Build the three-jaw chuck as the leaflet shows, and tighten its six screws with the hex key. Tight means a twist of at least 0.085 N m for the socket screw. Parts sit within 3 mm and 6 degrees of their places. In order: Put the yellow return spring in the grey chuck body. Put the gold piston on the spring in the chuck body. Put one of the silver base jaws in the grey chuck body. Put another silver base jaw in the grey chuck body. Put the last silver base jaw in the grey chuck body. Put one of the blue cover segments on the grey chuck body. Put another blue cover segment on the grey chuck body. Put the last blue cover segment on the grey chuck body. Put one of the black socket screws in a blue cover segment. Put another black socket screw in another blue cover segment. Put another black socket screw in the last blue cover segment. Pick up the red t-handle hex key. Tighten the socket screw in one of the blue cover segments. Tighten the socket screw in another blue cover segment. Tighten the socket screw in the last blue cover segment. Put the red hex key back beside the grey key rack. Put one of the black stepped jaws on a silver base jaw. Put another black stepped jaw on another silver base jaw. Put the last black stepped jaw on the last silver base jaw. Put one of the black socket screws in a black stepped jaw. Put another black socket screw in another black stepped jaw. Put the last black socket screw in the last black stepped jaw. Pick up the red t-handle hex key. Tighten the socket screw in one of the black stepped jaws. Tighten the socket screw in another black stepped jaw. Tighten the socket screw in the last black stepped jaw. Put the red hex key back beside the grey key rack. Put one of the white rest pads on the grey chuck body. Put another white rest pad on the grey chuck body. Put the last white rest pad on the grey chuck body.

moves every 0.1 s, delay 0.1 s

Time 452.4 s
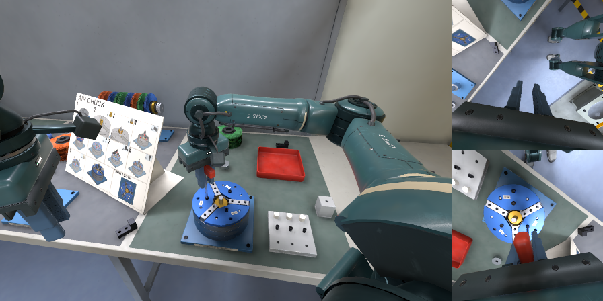C534 R484594349500600503410501457018e558544342 L436565297500600500537500407022e393500235 E463534

R498501500501556501500
R498501500501555500500e497500501
R498501501500555501500
R499501501500556501500
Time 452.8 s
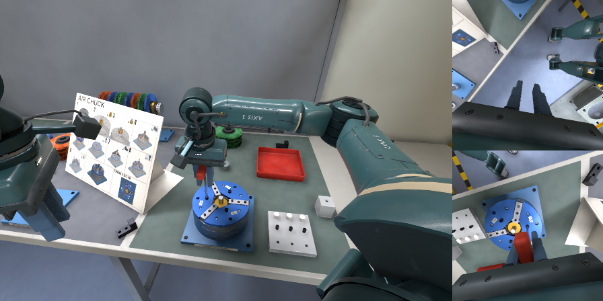C534 R484594349503600504407502536018e556545342 L436565297500600500537500407022e393500235 E463534

R499501501501556501500
R499501501501557500500
R499501501501556500500e496499501
R499501501501556501500
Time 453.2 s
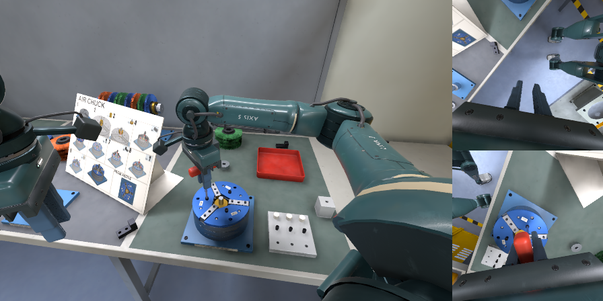C534 R483594350506600501463501593018e554546342 L436566297500600500537500407022e393500235 E463534

R499501501501556501500
R499501502500556501500
R500501502500556501500
R500501501501556501500
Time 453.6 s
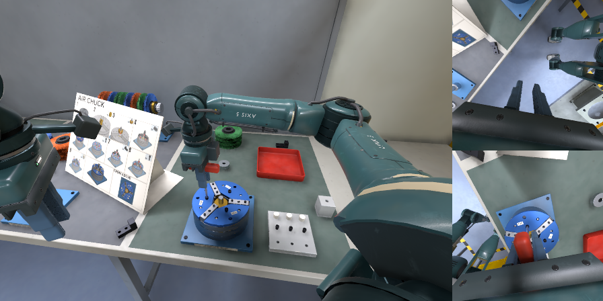C534 R483594350506600498532500595018e554546342 L436565297500600500537500407022e393500235 E463534

R500501501501556500500
R500501501501556500500
R500501501501557500500e506498499
R500501501501556501500
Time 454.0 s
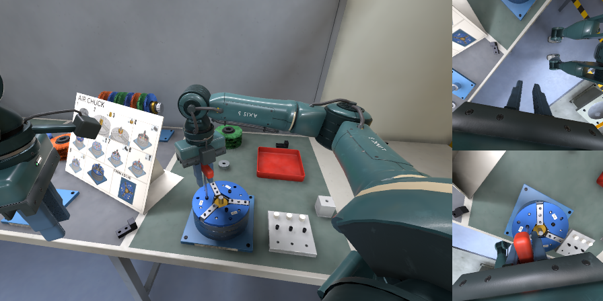C534 R484594350504600495591498542018e555547342 L436565297500600500537500407022e393500235 E463534

R501501500501555501500
R501501500500556500500
R500501500500556500500
R500501500500556500500
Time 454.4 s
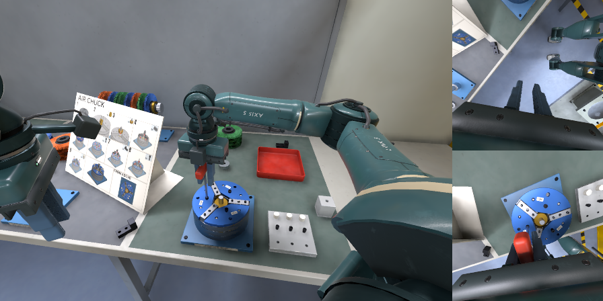C534 R484594350500600495593498463018e558546342 L436565297500600500537500407022e393500235 E463534

R500500499501552500500
R500499499500535500500
R500497500
R500496500
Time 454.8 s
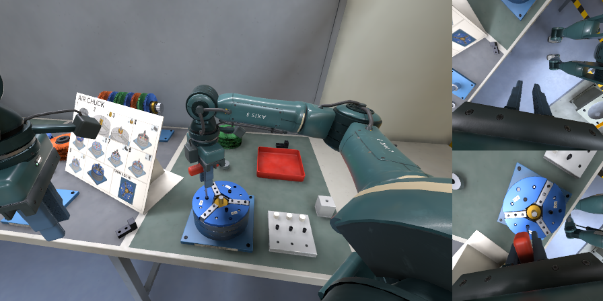C534 R484594350498600497548498412018e559547341 L436565297500600500537500407022e393500235 E463534

R499495500500496501500
R499497500500476501500
R500499501500453500500
R500499501500442500500e494495502
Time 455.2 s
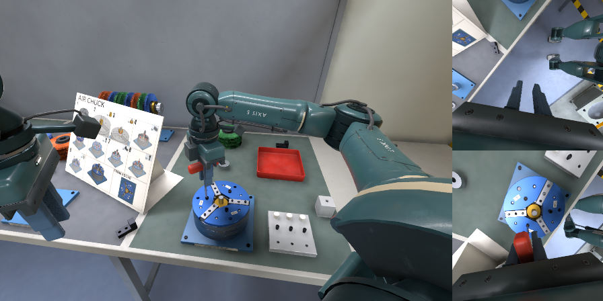C534 R484592350498600496558498419018e559547341 L436565297500600500537500407022e393500235 E463534

R499499501500440500500
R498500500500440500500
R498500500500440500500
R499501500500440500500
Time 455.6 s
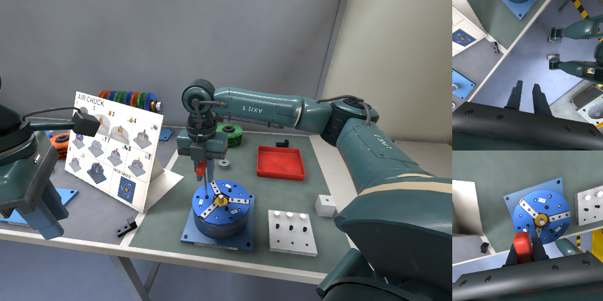C534 R484591350501600495600498491018e557545342 L436564297500600500537500407022e393500235 E463534

R500500500500439500500
R499500499500439500500
R499500499499439500500e496495501
R499500499499439500500
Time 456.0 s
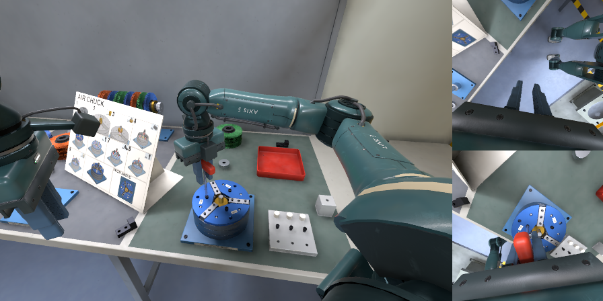C534 R483591350505600497570499571018e555545342 L436564297500600500537500407022e393500235 E463534

R500500499500440500500
R500500499500440500500
R500500499499439500500
R500500499499439500500
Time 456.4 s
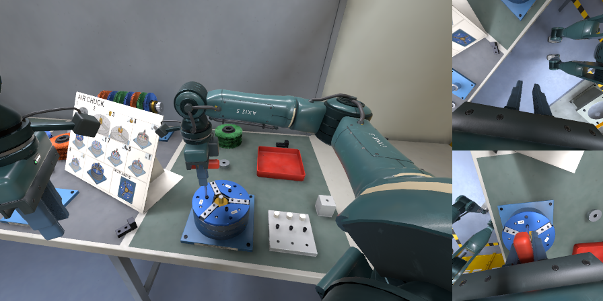C534 R483591350506600501490500600018e554544342 L436564297500600500537500407022e393500235 E463534

R501500499500439500500
R501499499500439500500
R501499499499440500500e505495499
R501500499499440500500
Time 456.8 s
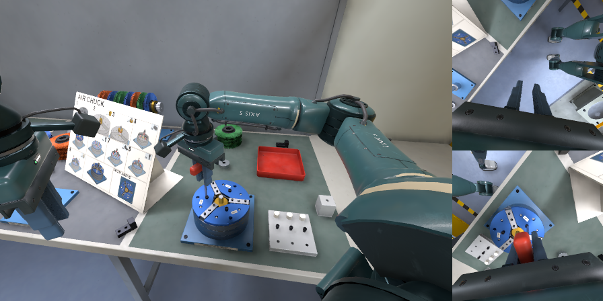C534 R483591349503600504417501555018e556544342 L436564297500600500537500407022e393500235 E463534

R501500500499440500500
R501500500500439500500
R501500500500439500500
R501500500500440500500
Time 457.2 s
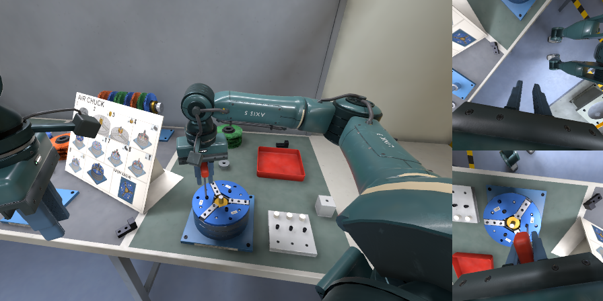C534 R484592349499600504408501461018e559544341 L436565297500600500537500407022e393500235 E463534

R501500501499443500500
R501501501500464500500
R501503500500487500500
R500504500
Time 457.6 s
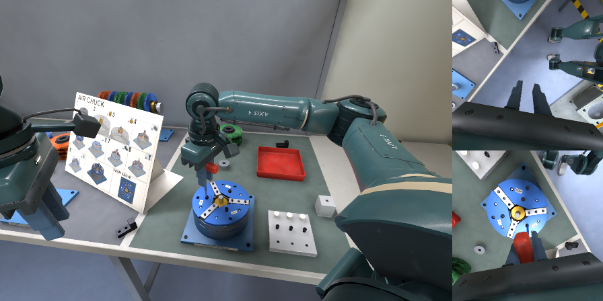C534 R484592349497600501450500413018e560544341 L436565297500600500537500407022e393500235 E463534

R500504500
hold
hold
hold
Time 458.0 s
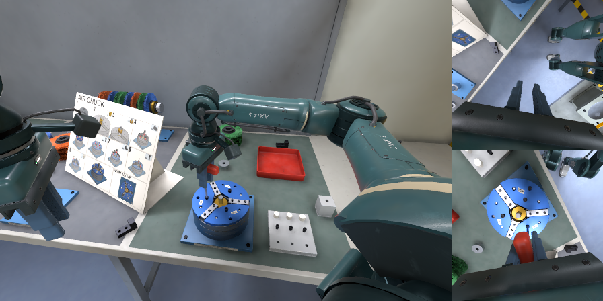C534 R484593350498600501451500413018e560545341 L436565297500600500537500407022e393500235 E463534

R499501499500522500500e500498500
R498501499500545500500
R498501499500554501500
R498501499500556501500
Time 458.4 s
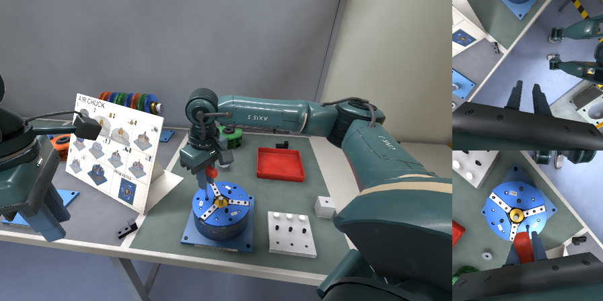C534 R484595349499600503420501440018e559546341 L436566297500600500537500407022e393500235 E463534

R498501500500555501500
R498501500500555501500e496500501
R498501500500556501500
R498501500500556500500
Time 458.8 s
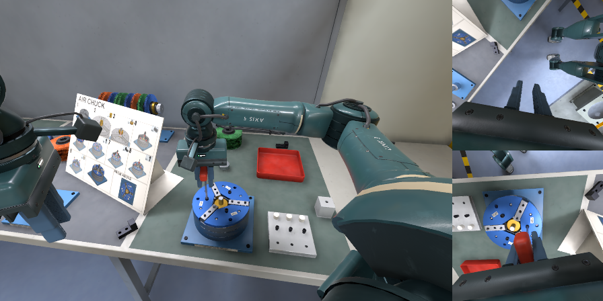C534 R484595349502600504401501516018e557546342 L436566297500600500537500407022e393500235 E463534

R498501501500556500500
R499501501500556501500
R499501501501556501500e497498501
R499501501501556501500
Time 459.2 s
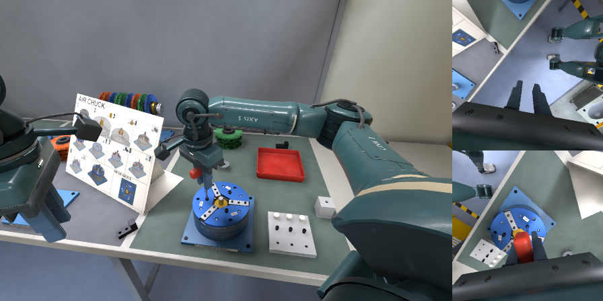C534 R483595350505600502444501583018e555546342 L436566297500600500537500407022e393501235 E463534

R499501501501556500500
R499501501500556501500
R499501501500556501500
R500501501501556501500
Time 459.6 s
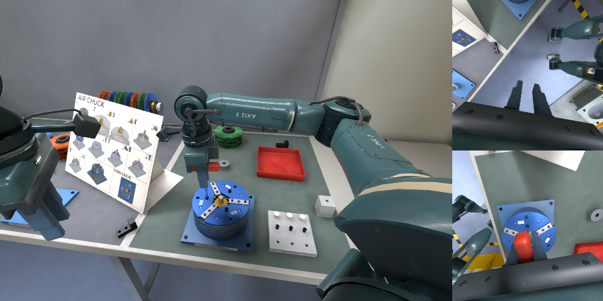C534 R483594350507600499512500599018e554545342 L436565297500600500537500407022e393500235 E463534

R500501501501555500500
R500501501500556500500
R500501501500557501500
R501501501501557501500
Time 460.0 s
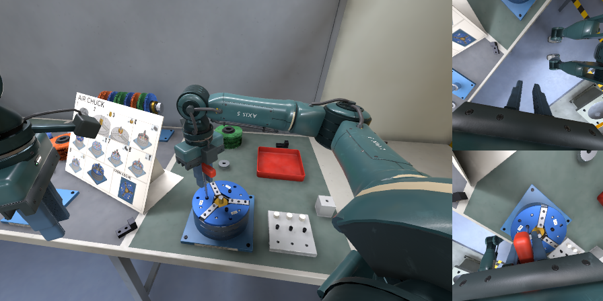C534 R483594350505600496580498560018e555546342 L436565297500600500537500407022e393500235 E463534

R501501500501556500500
R500501500500556500500e505499499
R500501500500555500500
R501501500500557501500
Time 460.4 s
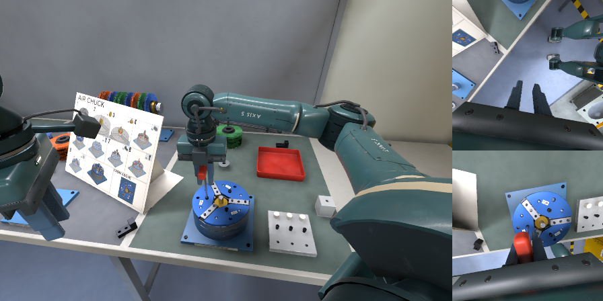C534 R484594350502600495599498483018e557547342 L436565297500600500537500407022e393500235 E463534

R501501499500556501500
R500501499500552500500
R500499499500534500500
R499498500
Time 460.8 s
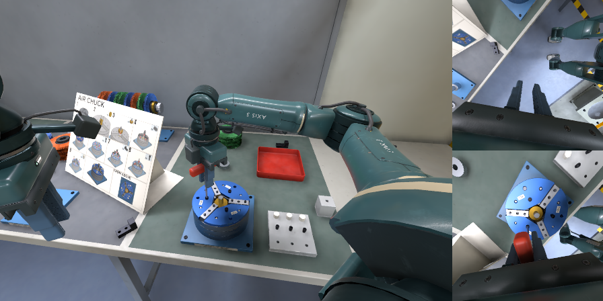C534 R484594350498600497551498414018e559547341 L436565297500600500537500407022e393500235 E463534

R499496500
R499494500500496500500
R499495500500476501500
R500499501499454500500
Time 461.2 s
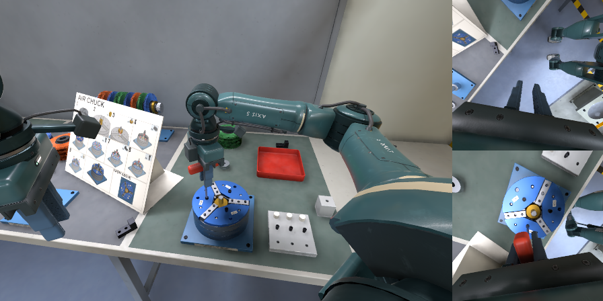C534 R484592350498600497549499413018e559547341 L436565297500600500537500407022e393500235 E463534

R500501501499441500500e497498501
R499500501500439500500
R499499500500439500500
R499500500500439500500
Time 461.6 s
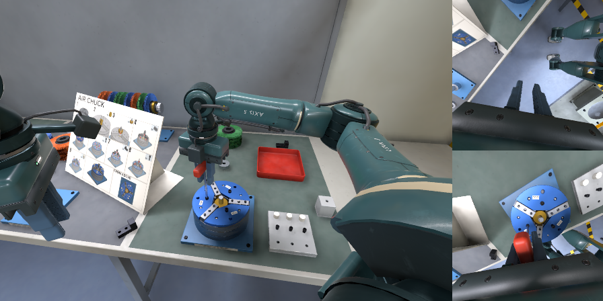C534 R484593350500600495595498470018e557547342 L436565297500600500537500407022e393500235 E463534

R499500500500439500500
R499500500500440500500
R499500499500440500500e496497501
R499500499499440500500
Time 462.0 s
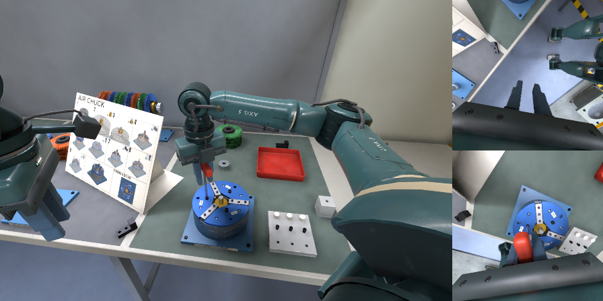C534 R483592350504600496584498555018e555547342 L436565297500600500537500407022e393500235 E463534

R499500499499440500500
R499500499500439500500
R500500499500439501500
R500499499499439500500
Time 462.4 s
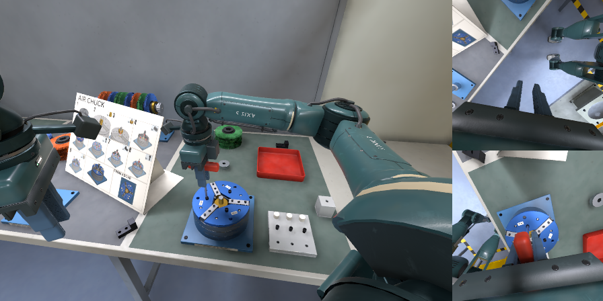C534 R483593350506600500512500599018e554546342 L436565297500600500537500407022e393500235 E463534

R501499499499439500500e503494500
R501500499500440500500
R501500499500440500500
R501500499499440500500
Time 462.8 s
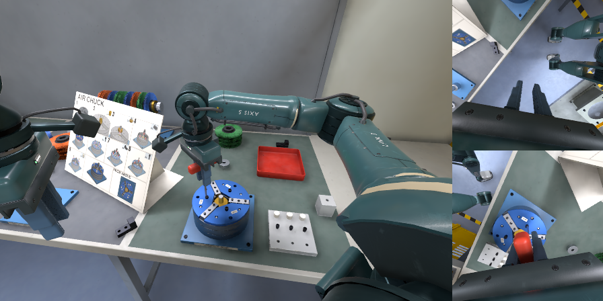C534 R483591349504600503431501572018e556543342 L436564297500600500537500407022e393500235 E463534

R501500499499440500500
R501500500499439500500
R501500500500439500500
R501500500500439500500e507498498
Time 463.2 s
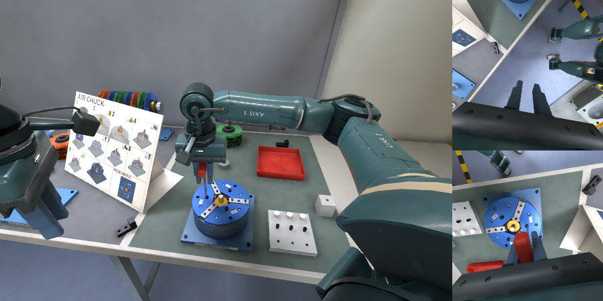C534 R484591349500600504400501493018e558544342 L436564297500600500537500407022e393500235 E463534

R501500501500439500500
R501500501500444500500
R501503500500463500500
R500502500500486500500
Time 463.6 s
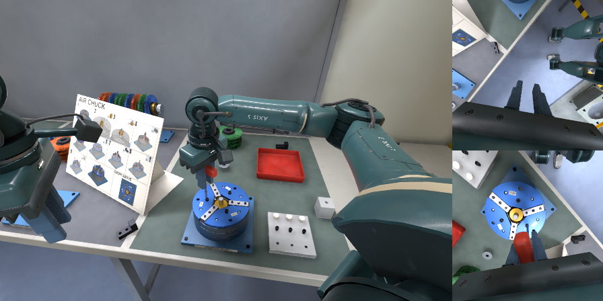C534 R484594349497600502446500416018e560546341 L436566297500600500537500407022e393501235 E463534

R500503500
R500504500
hold
hold
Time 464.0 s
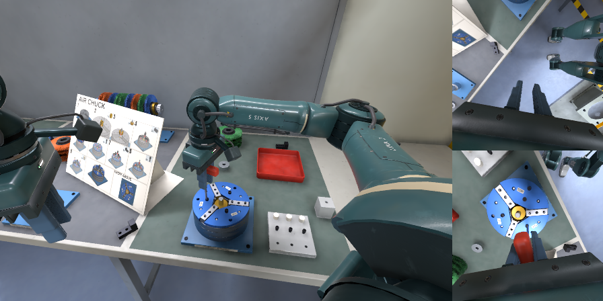C534 R484594350497600502451500413018e560546341 L436566297500600500537500407022e393501236 E463534

R500502500
R500500500
R500499500
R500498500
hold
R500501500
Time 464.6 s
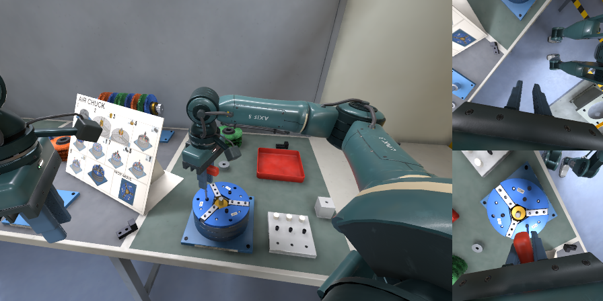C534 R484594349497600501451500413018e560546341 L436566297500600500537500407022e393501235 E463534

R500504501
R500505500
hold
hold
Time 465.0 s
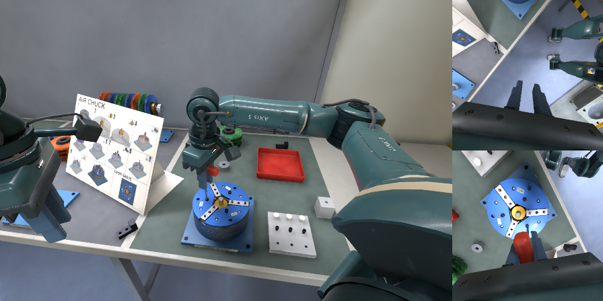C534 R484594350497600502451500413018e560546341 L436566297500600500537500407022e393501236 E463534

hold
R500500500
R500496500
R500492500
R500490500500499500500
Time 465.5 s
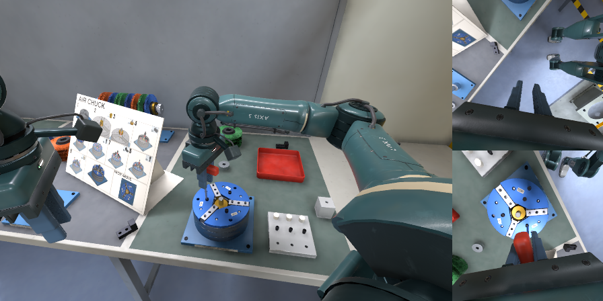C534 R484593349497600501451500413018e560545341 L436566297500600500537500407022e393501235 E463534

R500490500
R500492501
hold
R500499500
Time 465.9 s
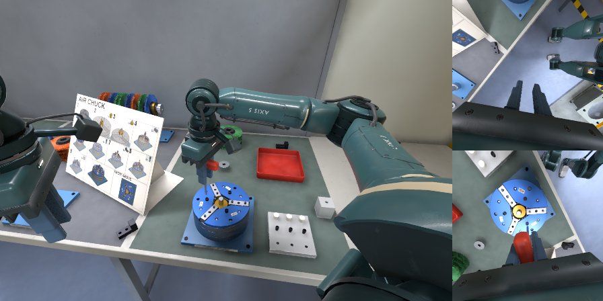C534 R484590350497600501452500413018e560545341 L436566297500600500537500407022e393501235 E463534

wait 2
R500504500
R501507500
R501509500500500499500
R500509500
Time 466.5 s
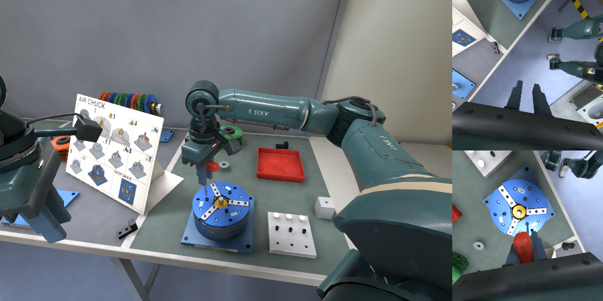C534 R484591349497600501452500413018e560545341 L436566297500600500537500407022e393501235 E463534

R500509500
R500509500
hold
R500502500
